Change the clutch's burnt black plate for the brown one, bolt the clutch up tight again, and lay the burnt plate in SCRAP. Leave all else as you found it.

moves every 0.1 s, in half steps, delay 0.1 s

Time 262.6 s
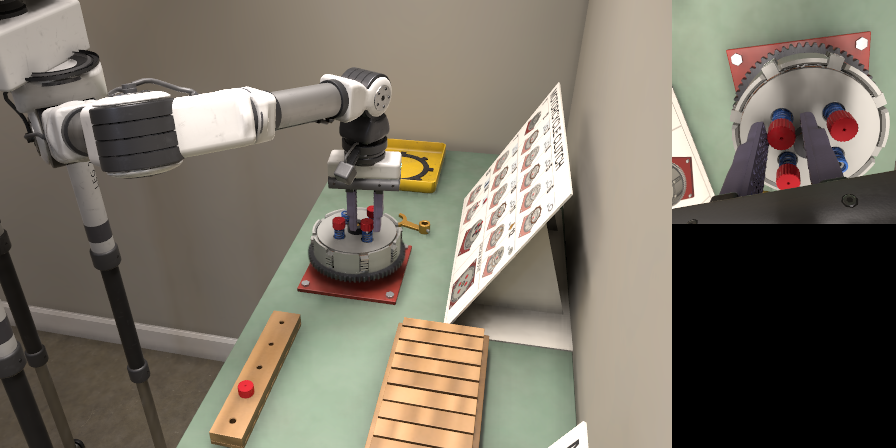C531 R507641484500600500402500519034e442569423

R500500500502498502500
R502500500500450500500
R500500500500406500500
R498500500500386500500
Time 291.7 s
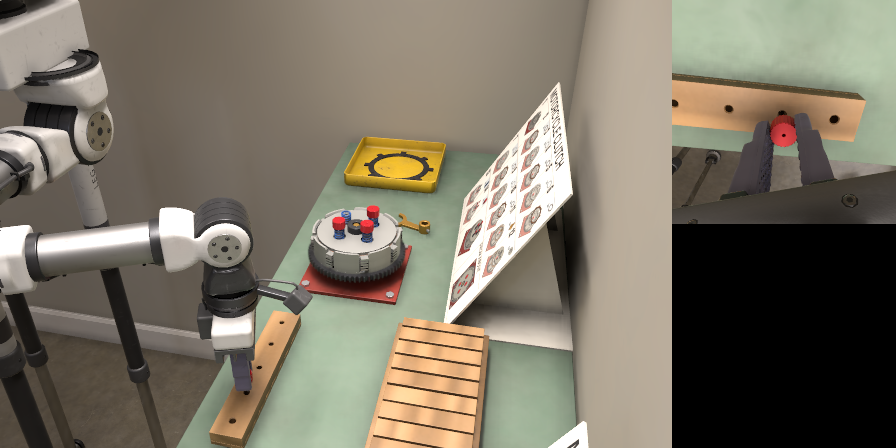C531 R464654414500600500514500401020e374597405

R498452498500430500500e498488500
R498462500500442500500
R500476500500458502500
R500488500500478502500
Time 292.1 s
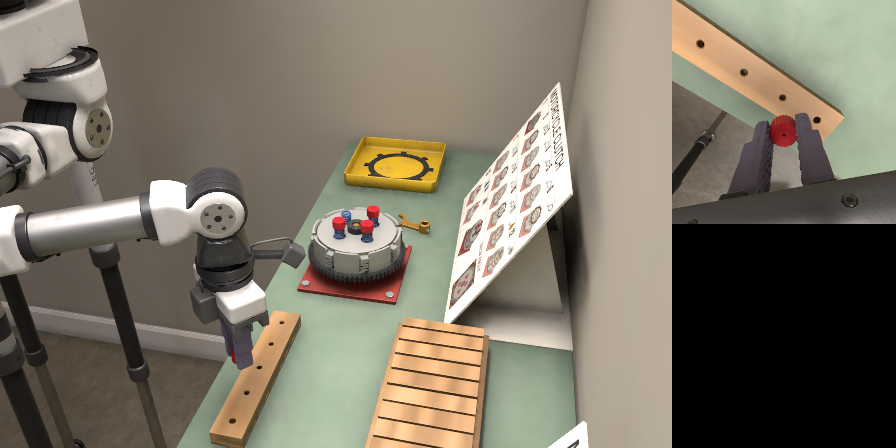C531 R464645414500600499558499418020e374593405

hold
hold
R504482510500478500500
R509464521500450500500
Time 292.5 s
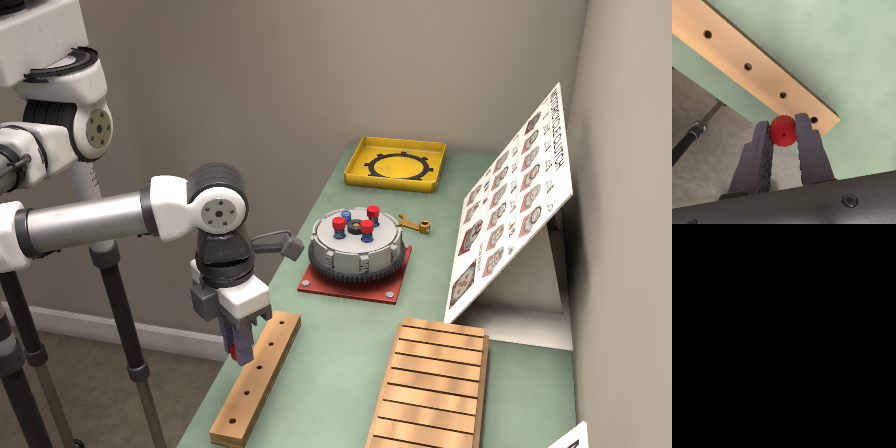C531 R464644414500600500564500423020e374592405

R517448534500426500500
R522440547500408500500
R528446560500400500500e542464497
R534460572500400502500e550458498
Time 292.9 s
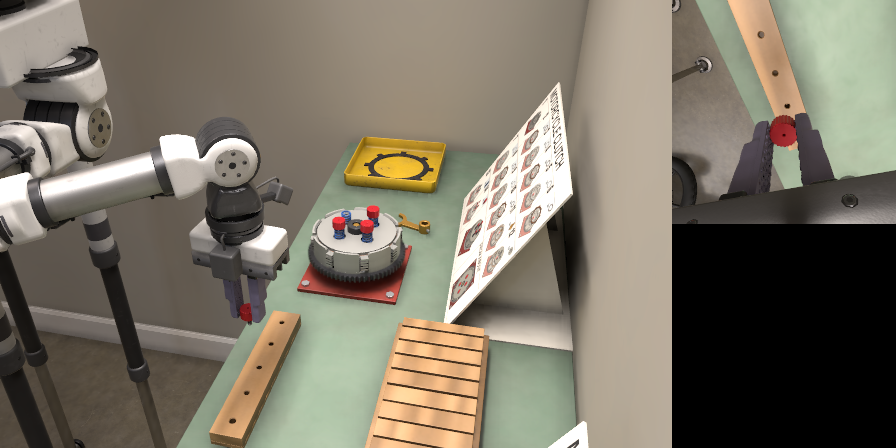C531 R467634421500600499593499464020e379588404

R539476581500406502500e564474498
R538488587502414500500e571494499
R537494591502420500500e575504500
R537496591502422500500
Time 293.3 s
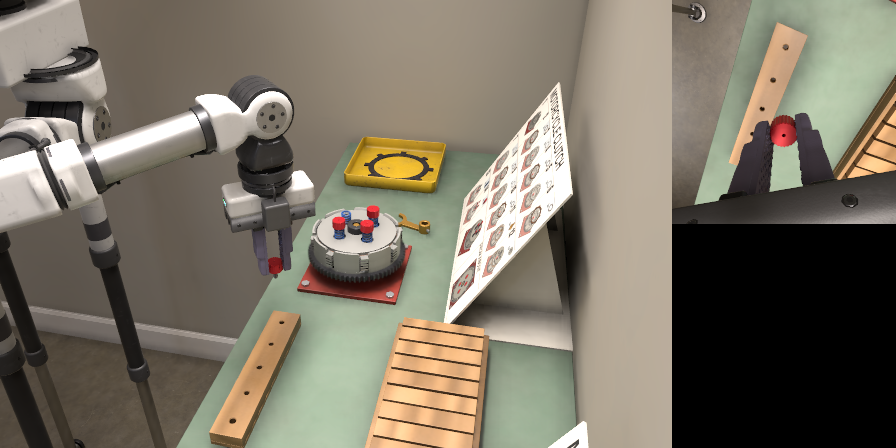C531 R476628441500600500591500541020e393582404

R539498593500422500500
R541498593500424500500
R539498593502424500500
R537500591502424500500
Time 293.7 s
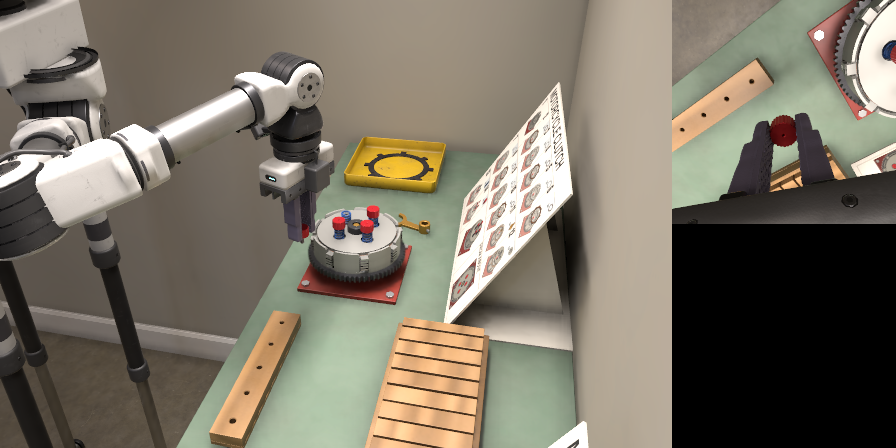C531 R485627461500600500552501585020e412583406

R537500591500422500500
R537500593500422500500
R541500593500424500500
R543500590502424500500
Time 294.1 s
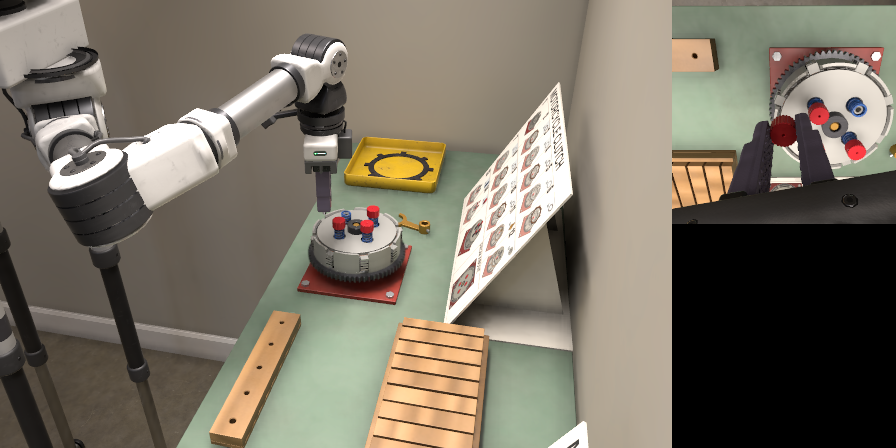C531 R493627482499600500496500600020e432584413

R537506579502428500500
R526516565500434498500
R514524540500448498500
R507528517502466500500
